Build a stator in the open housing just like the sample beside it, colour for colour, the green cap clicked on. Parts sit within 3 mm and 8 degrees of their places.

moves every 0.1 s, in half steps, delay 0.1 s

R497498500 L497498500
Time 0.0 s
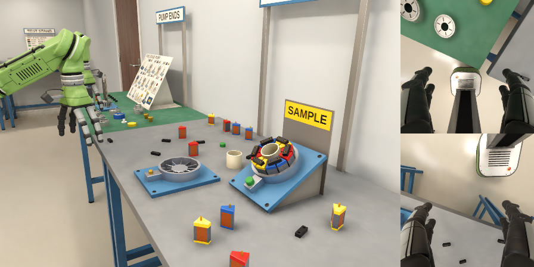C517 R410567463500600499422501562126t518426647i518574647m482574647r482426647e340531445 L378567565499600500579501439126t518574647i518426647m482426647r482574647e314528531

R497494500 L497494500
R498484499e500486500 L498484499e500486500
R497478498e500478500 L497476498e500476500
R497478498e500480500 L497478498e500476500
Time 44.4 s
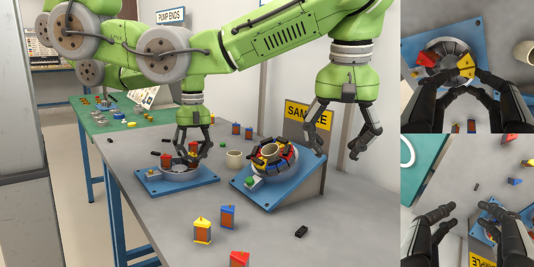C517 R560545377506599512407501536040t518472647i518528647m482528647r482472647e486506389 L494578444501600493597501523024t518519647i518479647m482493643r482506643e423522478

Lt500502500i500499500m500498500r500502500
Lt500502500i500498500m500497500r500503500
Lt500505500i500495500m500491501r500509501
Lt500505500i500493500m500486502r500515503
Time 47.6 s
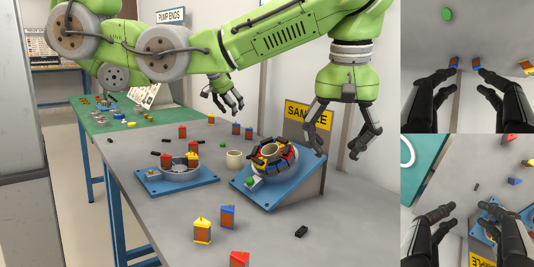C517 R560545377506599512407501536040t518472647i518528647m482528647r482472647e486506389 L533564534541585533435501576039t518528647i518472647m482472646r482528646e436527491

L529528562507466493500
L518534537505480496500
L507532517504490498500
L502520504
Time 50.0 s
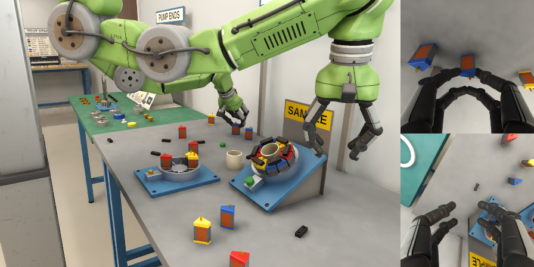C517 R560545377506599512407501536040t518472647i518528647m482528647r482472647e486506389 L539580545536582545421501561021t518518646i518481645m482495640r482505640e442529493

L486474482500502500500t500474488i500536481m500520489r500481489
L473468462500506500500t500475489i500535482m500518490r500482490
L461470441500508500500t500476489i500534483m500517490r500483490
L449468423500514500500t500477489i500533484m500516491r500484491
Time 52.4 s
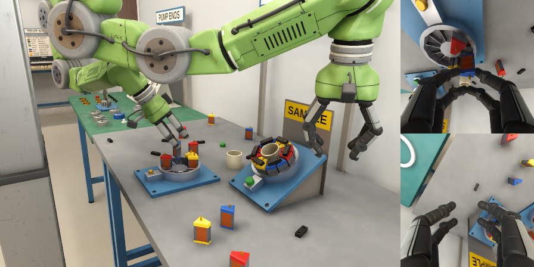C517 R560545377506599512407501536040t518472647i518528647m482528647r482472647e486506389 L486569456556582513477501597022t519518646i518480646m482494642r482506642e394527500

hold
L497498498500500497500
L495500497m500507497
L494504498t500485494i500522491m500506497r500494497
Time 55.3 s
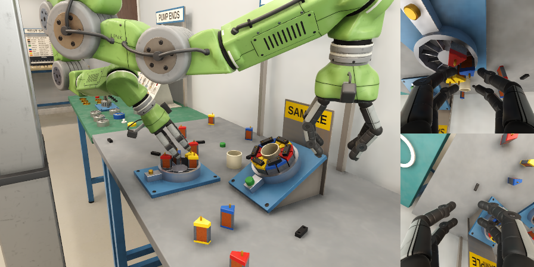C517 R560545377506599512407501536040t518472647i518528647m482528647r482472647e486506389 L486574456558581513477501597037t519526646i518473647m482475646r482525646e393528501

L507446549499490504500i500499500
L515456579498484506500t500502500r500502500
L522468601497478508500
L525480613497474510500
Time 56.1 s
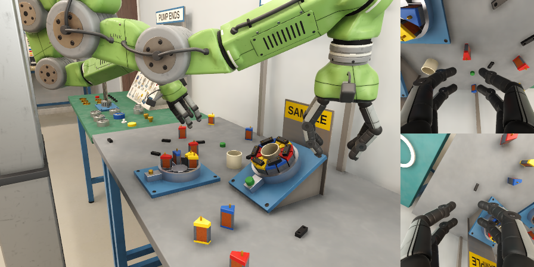C517 R559544376506599512407501536040t518472647i518528647m482528647r482472647e486506389 L493562493542588522450502586040t519528646i518472647m482473647r482528646e394526484

L527502625492460514500
L525500623490460515500
L524496622490460515500
L525496621489458512500
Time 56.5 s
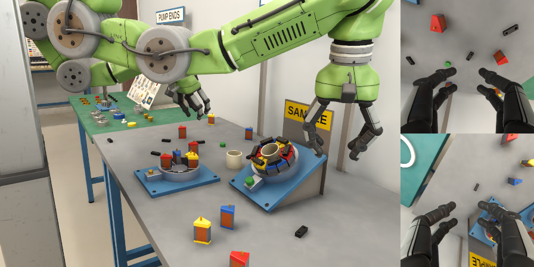C517 R560545376506599512407501536040t518472647i518528647m482528647r482472647e486506389 L499563518526594524428502569040t519528646i518472647m482473647r482528646e414526484

L527500617487458511500
L527504617486460510500
L525504621487462508500
L525506621487464508500
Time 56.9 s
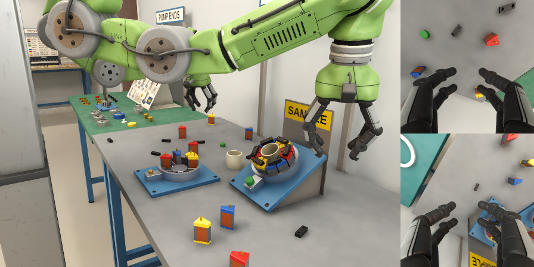C517 R560545377506599512407501536040t518472647i518528647m482528647r482472647e486506389 L504563543512597520411502546040t519528646i518472647m482473647r482528646e433522496

L525508621488466506500
L526512619488468504500
L527512617489472502500
L525516606492476501500
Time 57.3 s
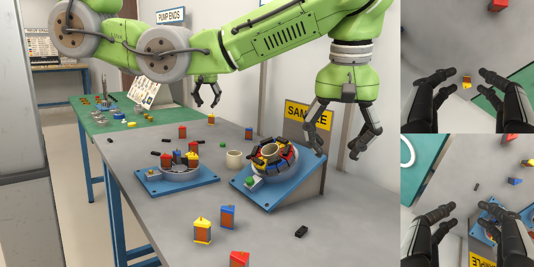C517 R560545377506599512407501536040t518472647i518528647m482528647r482472647e486506389 L509566569503599511403501523040t519528646i518472647m482473647r482528646e449514515

L519524584496482499500
L510530556498488499500
L504530530498494499500
L502522511
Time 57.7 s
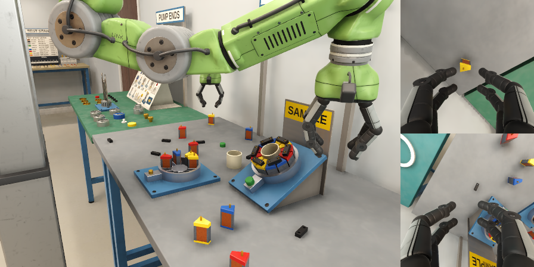C517 R560545377506599512407501536040t518472647i518528647m482528647r482472647e486506389 L512571584501600507401500512040t519528646i518472647m482473647r482528646e455508525

L499512502501498498500
L498502499
hold
hold
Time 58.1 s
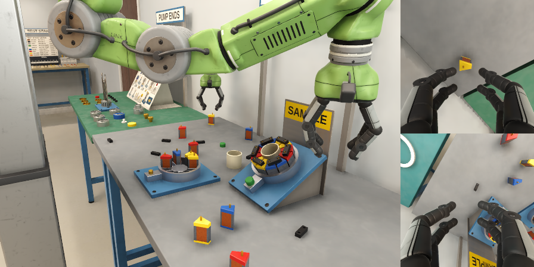C517 R559544377506599512407501536040t518472647i518528647m482528647r482472647e486506389 L512574586501600507401501510040t519528646i518472647m482473647r482528646e456508527

hold
hold
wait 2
L500508497
L502520497500502500500
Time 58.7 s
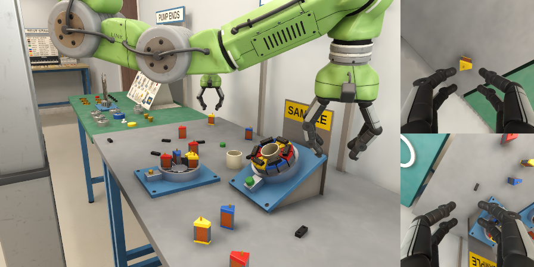C517 R559544377506599512407501536040t518472647i518528647m482528647r482472647e486506389 L513575586501600507401501511040t519528646i518472647m482473647r482528646e456508526

L501528498
L500530500
L500526500
L498520499
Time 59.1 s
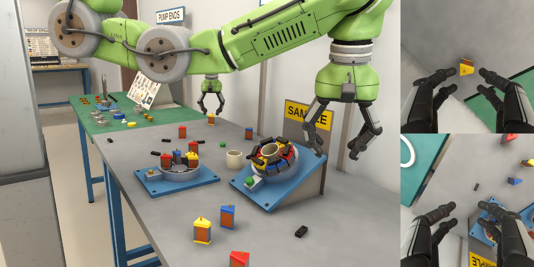C517 R560545377506599512407501536040t518472647i518528647m482528647r482472647e486506389 L513581585501600507401500511040t519528646i518472647m482473647r482528646e457509527

L498510499
Lt500498500i500503500m500503500r500498500
Lt500492500i500508500m500509500r500492500
Lt500488500i500512500m500511500r500488500
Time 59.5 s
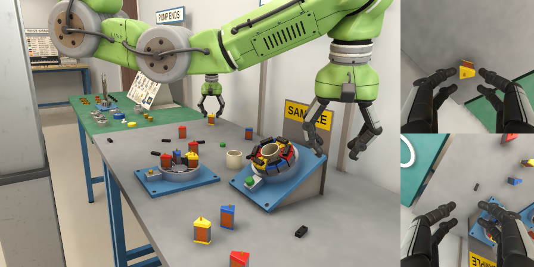C517 R559544377506599512407501536040t518472647i518528647m482528647r482472647e486506389 L513582586501600507401501511038t519527646i518473647m482474647r482527646e457509527

Lt500497499i500506499m500506498r500495499
Lt500488495i500520492m500520492r500481493
L497498500t500477489i500534482m500532483r500469484
Lt500470485i500540476m500537478r500463478
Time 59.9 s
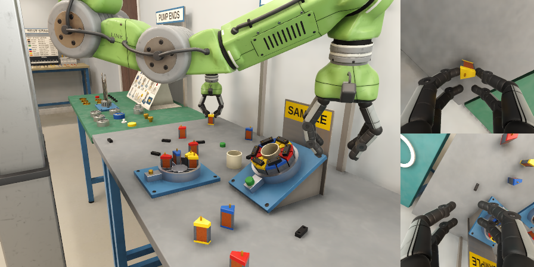C517 R560545377506599512407501536040t518472647i518528647m482528647r482472647e486506389 L513583585501600507401501511023t519520646i518481646m482490643r482511643e457509527

Lt500470484i500540476m500526483r500474483
L497494498t499470485m500525484r500474484
L496482492501502498500t499472486i500539478m500524486r500475485
L495468487501504498500t500472487m500523487r500476486
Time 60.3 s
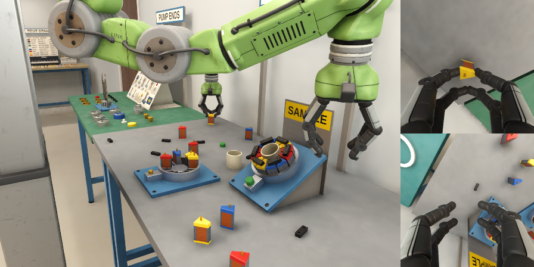C517 R560544377506599512407501536040t518472647i518528647m482528647r482472647e486506389 L513581585502600507401501512021t518519645i518482645m482496640r482506641e456510526

L490458469500512500500t500473487i500538479m500522486r500477486e485504477
L484456447499520502500t500474488i500537480m500521487r500478487
L476460419499532502500t500475489i500536482m500520488r500479488
L471462399500542500500t500476489i500535482m500519488
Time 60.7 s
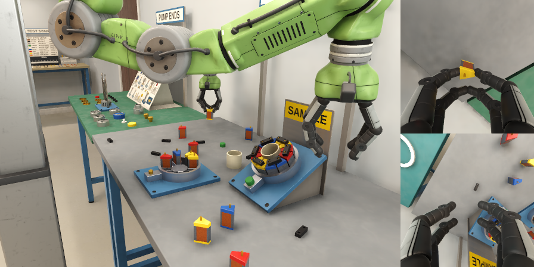C517 R560544377505599512407501536040t518472647i518528647m482528647r482472647e486506389 L511573575503600507403501526021t518519645i518481646m482496641r482506641e451513518

L468470389499550502500m500519489r500480489
L469474388499556502500t500477490i500534483m500518490r500481490
L471478389499560502500t500478490i500533484m500517490r500482490
L470480390498564503500m500516491
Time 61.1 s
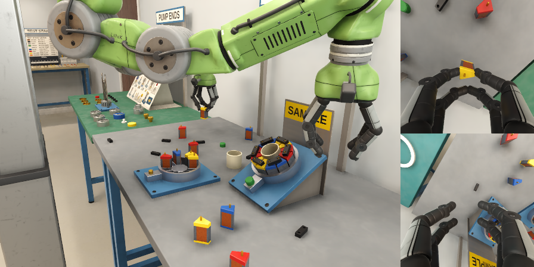C517 R559544376506599512407501536040t518472647i518528647m482528647r482472647e486506389 L505567552506600507420501560022t518519646i518481646m482496641r482507642e439518502

L471484392496566502500t500479491i500532485r500483491
L472486394497566500500i500531485m500515491
L470484400499566502500
L472482404499564502500r500484491
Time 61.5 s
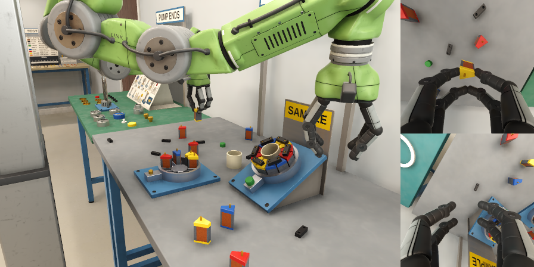C517 R560545377505599512407501536040t518472647i518528647m482528647r482472647e486506389 L499564529508600504456500590022t518519646i518481646m482496641r482507642e428519491

L474482405498564503500i500530486m500515492
L473486403498566503500
L472488404497566500500
L471490406497566500500
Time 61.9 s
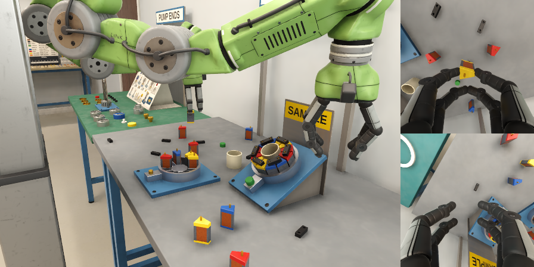C517 R560545377505599512407501536040t518472647i518528647m482528647r482472647e486506389 L494560509508600500501500600022t518519646i518481646m482496641r482507642e418517485

L473492407499566502500e459482486
L473492403499566502500
L473492400497564500500
L470492398497564500500
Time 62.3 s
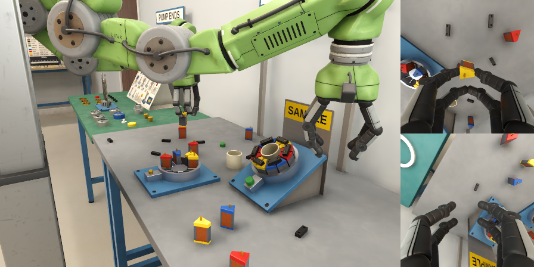C517 R559545377505599512407501536040t518472647i518528647m482528647r482472647e486506389 L489559488506600497546500589022t518519646i518481646m482496641r482507642e410514483

L469496392497564500500e477502505
L468496386497564500500e486504510
L467494384499562502500
L469492385499558502500
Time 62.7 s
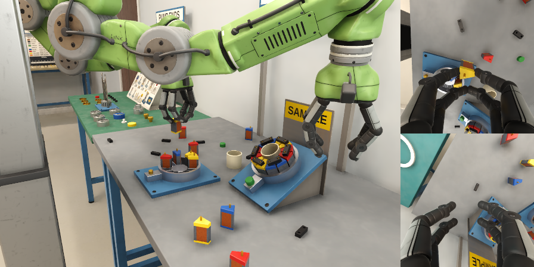C517 R560545377505599512407501536040t518472647i518528647m482528647r482472647e486507389 L482558465504600495580500560022t518519646i518481646m482496641r482507642e406514484

L472498387497552500500
L476506392497546500500
L479520412497536500500
L483530434497526500500
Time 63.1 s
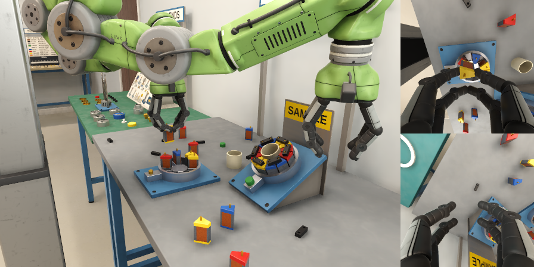C517 R560545377506599512407501536040t518472647i518528647m482528647r482472647e486507389 L477559444501600494595501530022t518519646i518481646m482496641r482507642e411515484

L488532462497516500500
L493528485
L497516498
L497504500498500499500
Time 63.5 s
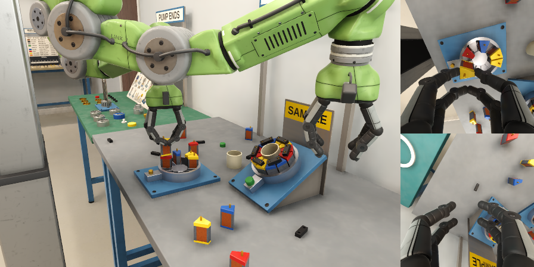C517 R560545376506599512407501536040t518472647i518528647m482528647r482472647e486507389 L476565439500600493597501524022t518519646i518481646m482496641r482507642e412517484

hold
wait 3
L496500502t500480492i499530486m500514492r500485492
Li499530486
Li499530486
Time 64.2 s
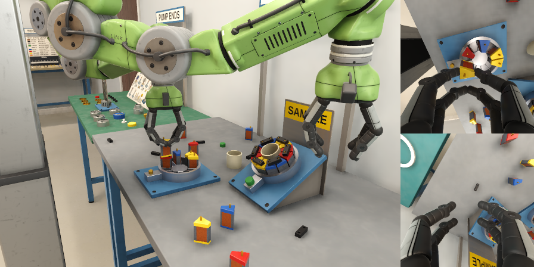C517 R560545376506599512407501536040t518472647i518528647m482528647r482472647e486507389 L476565439501600493597501523022t518519646i518481646m482496641r482507642e411518484

Li499529486
Li499529487m500513493
Lt500481492i498528487r500486493
L498500503i498528487
L498500506500498500500i498528487m500512493
L497502505500496500500i498528488
L495506504i498527488m500512494r500487493
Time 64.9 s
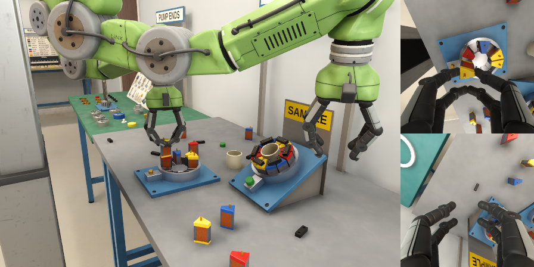C517 R560545376506599512407501536040t518472647i518528647m482528647r482472647e486507389 L476565439501600493597501524022t518519646i518481646m482496641r482507642e411518484

L496512502i498527488
L497516500i498527488
L497518500i498527488
L496520502i498527488
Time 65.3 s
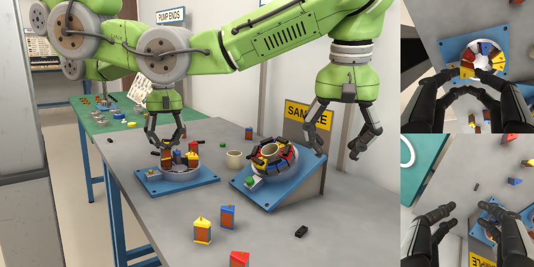C517 R560545377506599512407501536040t518472647i518528647m482528647r482472647e486507389 L476568440501600493597501525022t518519646i518481646m482496642r482507642e410519484

L497520500i498527488
L497518500i498527488
L497514500i498527488
L494512501i498527488
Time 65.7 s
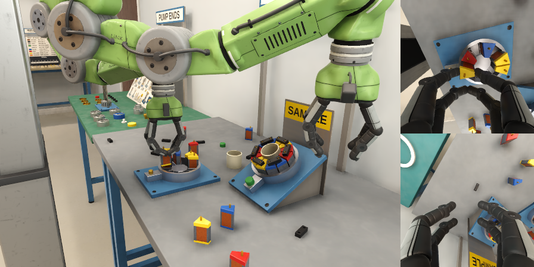C517 R560545377506599512407501536040t518472647i518528647m482528647r482472647e486507389 L476573440501600493597501525022t518519646i518481646m482496642r482507642e410521485

L494510498i498527488
L494512498i498527488
L496514499i498527488
L496514499i498527488
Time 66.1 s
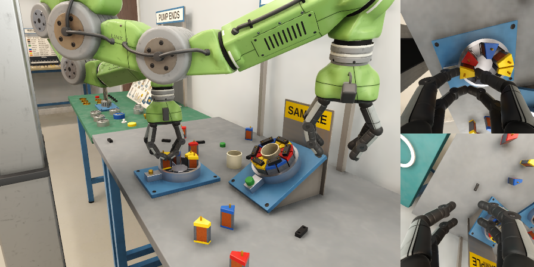C517 R560545377505599512407501536040t518472647i518528647m482528647r482472647e486507389 L475576439501600493597501525022t518519646i518481646m482496642r482507642e410522485

L497512500i498527488
L496510502i498527488
L496506502i498527488
L496502502i498527488
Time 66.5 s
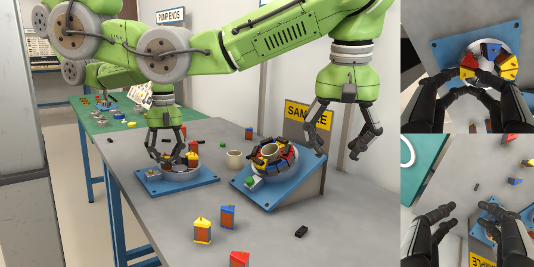C517 R560545376505599512407501536040t518472647i518528647m482528647r482472647e486507389 L476578439501600493597501525022t518519646i518481646m482496642r482507642e410523485

Li498527488
Li498527488
Li498527488
Lt500490497i499514495m500506497r500493497
Lt500501500i500501500m500501500r500499500
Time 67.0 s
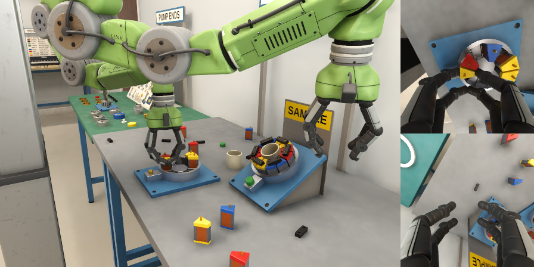C517 R560545377505599512407501536040t518472647i518528647m482528647r482472647e486507389 L476578440501600493597501525022t518519646i518481646m482496642r482507642e409523485

Li500499500m500499500r500501500
Lt500501500i500498500m500499500r500501500
L497500500t500501500i500498500m500498500r500502500
Lt500502500i500497500m500498500r500502500
Lt500506500i500494500m500486502r500512502
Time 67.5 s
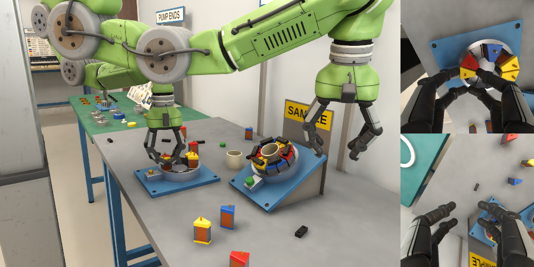C517 R560545377506599512407501536040t518472647i518528647m482528647r482472647e486507389 L475578440501600493597501525028t518522647i518479646m482493642r482509643e409523485

Lt500506500i500496500m500484503r500514503
Lt500503500i500497500m500485503r500513503
Lt500499500m500491502r500508502
R500492510500502500500 Lm500495502
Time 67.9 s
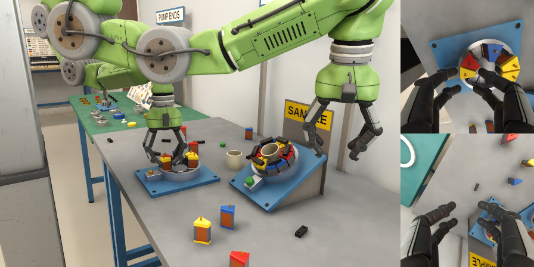C517 R560545376506599512407501536040t518472647i518528647m482528647r482472647e486507389 L475578440501600493597501525038t518528647i518474647m482478645r482523646e409523485

R507480525503506500500 Lt500499500m500497501r500503501
R517470542504512498500
R527466558505518496500
R534462576508526496500 L498488503
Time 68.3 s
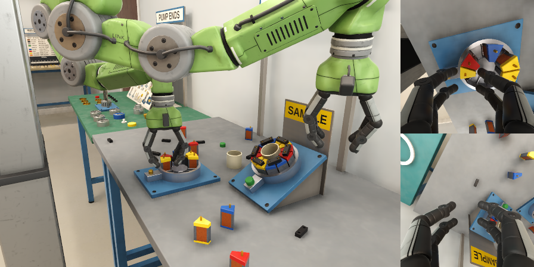C517 R562541383507599513409501542040t518472647i518528647m482528647r482472647e489506390 L475578439501600493597501525037t518526647i518474647m482474646r482526647e409523485

R539456587509534494500e523494519 L497468505
R540456592510540493500 L504448515500498500500t500502500i500498500m500498500r500502500
R537462597511546491500 L518434533500496500500
R534474605513552489500 L535436554502492501500
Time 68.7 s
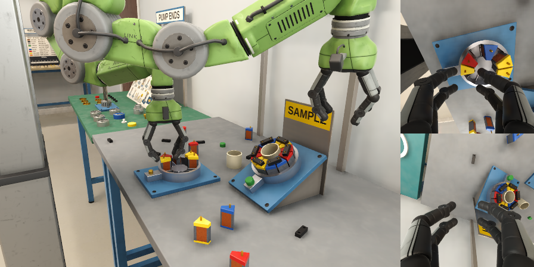C517 R570533398513598516420501560040t518472647i518528647m482528647r482472647e492505394 L476572441501600493597501525037t518527647i518473647m482474646r482526647e409520485

R533484609512556486500 L551446573502488501500
R527494607510558485500 L560458584504484501500
R519502602509560484500 L563462591504482501500
R511504599506560485500 L557466596504480501500
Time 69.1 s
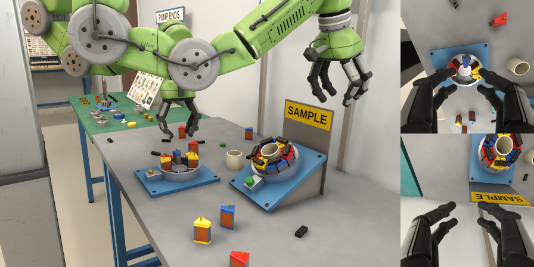C517 R578530423530594514454501589040t518472647i518528647m482528647r482472647e496515404 L487560457501600494594501535040t518528647i518472647m482472646r482528647e416514482

R506502595505560486500 L544474600504478501500
R502502594505560486500 L534478605503478500500
R500500590503560485500 L523482609503476500500
R492502590500562486500 L512482614503474500500
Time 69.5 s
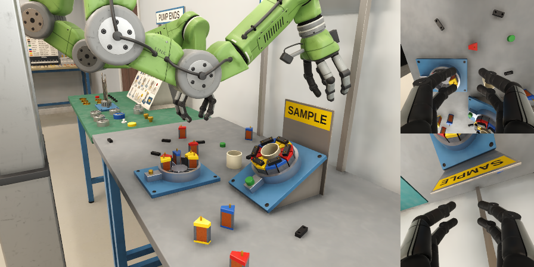C517 R580531443542591501496501600040t518472647i518528647m482528647r482472647e496518415 L497555478501600495587502549040t518528647i518472647m482472646r482528647e421511483

R482504595499562487500 L503482617504474501500e518496516
R474520592498560489500e500482569 L497484618503474500500e520502517
R472542581495560489500e498484538 L494490616503472500500e519504521
R476568559495560489500 L487494616503472500500
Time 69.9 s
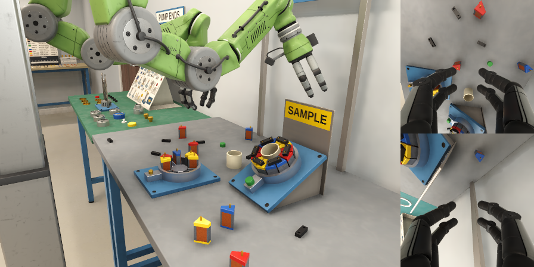C517 R577534461546587480539501592040t518472647i518528647m482528647r482472647e496514429 L498552502502600496577501564040t518528647i518472647m482472646r482528647e425511487

R485594536494558491500 L480498615500472500500
R493604517497548493500 L475498615500472500500
R497604505499536494500 L471498614501470498500
R497594500500522497500 L462498613501470496500
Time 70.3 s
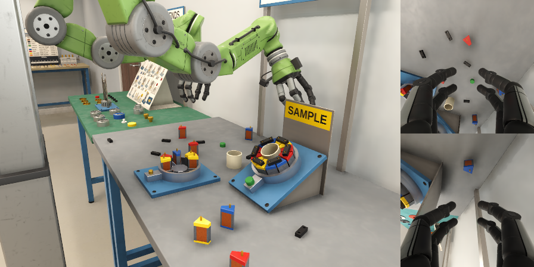C517 R575553468539583459571501570040t518472647i518528647m482528647r482472647e498515437 L494551527503600495562502579040t518528647i518472647m482472646r482528647e428510493

R498580499 L451498610501472496500e501490533
R497562498e503508500 L441492608500472497500e500488534
R497546498503500500500 L436488601500474497500
R498528496 L431488594501474496500
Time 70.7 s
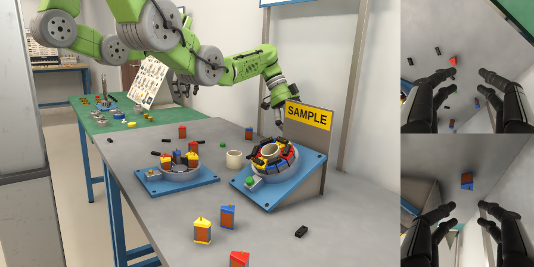C517 R575569469536582456576501565040t518472647i518528647m482528647r482472647e498516438 L483550550507600495544502590040t518528647i518472647m482472646r482528647e427508500

L424490586501476496500
L416486578501478496500
L410484568500480497500
L412482555500482497500
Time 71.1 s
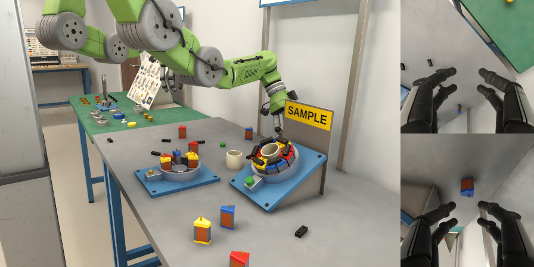C517 R575572469537582456576501565040t518472647i518528647m482528647r482472647e498516438 L467548568512599495529501596040t518528647i518472647m482472646r482528647e424507506

L417480541501486498500
L430484526501490498500
R500500497 L446488513500492500500
L465494505
